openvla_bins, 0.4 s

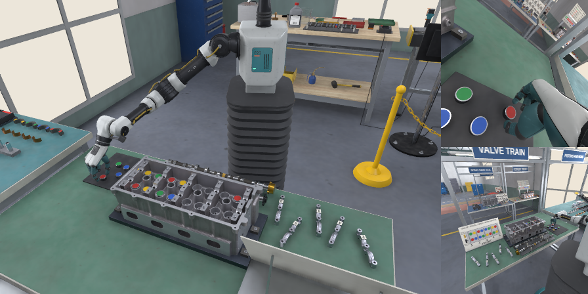R -515 123 1307, 3 82 56, -54 49 -69, 23, tips 15 20 124, 15 73 126, 6 43 74, -10 40 66, -22 39 60. Base. Camera 853, -3 -82 -57

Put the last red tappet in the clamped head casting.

128 130 130 128 128 128 63 128 128 128 128 128 128 128 128 128 128 128 128 128 128 128 128 128 128
